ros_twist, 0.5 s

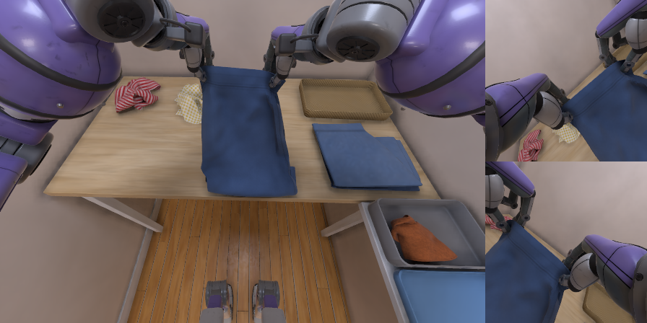R 510 -65 1092, 23 15 -96, 94 21 26, 1, tips 16 39 123, 24 55 125, 6 54 125, -10 43 56. L 508 84 1104, 23 -2 -97, -94 26 -22, 0, tips 16 -41 123, 25 -54 126, 5 -52 124, -10 -43 56. Base. Head 0 57. Camera 151 0 1314, 54 0 -84, 0 -100 0

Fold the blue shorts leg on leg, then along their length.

right_twist: {linear: {x: -0.001, y: -0.006, z: 0.057}, angular: {x: 0.04, y: -0.05, z: 0.00}}
right_gripper: {position: 0.000}
right_thumb: {thumb_x: 0.000, thumb_y: 0.000, thumb_z: 0.000}
right_index: {index_x: 0.000, index_y: 0.000, index_z: 0.000}
right_middle: {middle_x: 0.000, middle_y: 0.000, middle_z: 0.000}
right_ring: {ring_x: 0.000, ring_y: 0.000, ring_z: 0.000}
left_twist: {linear: {x: 0.000, y: -0.007, z: 0.061}, angular: {x: 0.03, y: -0.05, z: 0.00}}
left_gripper: {position: 0.000}
left_thumb: {thumb_x: 0.000, thumb_y: 0.000, thumb_z: 0.000}
left_index: {index_x: 0.000, index_y: 0.000, index_z: 0.000}
left_middle: {middle_x: 0.000, middle_y: 0.000, middle_z: 0.000}
left_ring: {ring_x: 0.000, ring_y: 0.000, ring_z: 0.000}
cmd_vel: {linear: {x: 0.000, y: 0.000}, angular: {z: 0.000}}
head: {pan: 0.00, tilt: 0.00}
